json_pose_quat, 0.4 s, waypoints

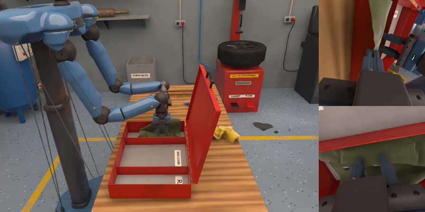R 501 -98 55, 0 6 -100, -100 0 0, 34. L 512 26 96, 0 -83 -56, 0 -56 83, 2. Base. Camera 547 -1281 834, -4 89 -45, 100 3 -4
{"right": {"position": [0.501, -0.098, 0.055], "rotation": [0.019, -0.706, 0.707, 0.021], "gripper": 0.034}, "left": {"position": [0.512, 0.026, 0.096], "rotation": [0.471, 0.882, 0.000, 0.000], "gripper": 0.002}, "base": [0.000, 0.000, 0.000]}

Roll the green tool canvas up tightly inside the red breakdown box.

{"right": {"position": [0.499, -0.097, 0.046], "rotation": [0.023, -0.707, 0.706, 0.022]}, "left": {"rotation": [0.464, 0.886, 0.000, -0.001], "gripper": 0.001}}
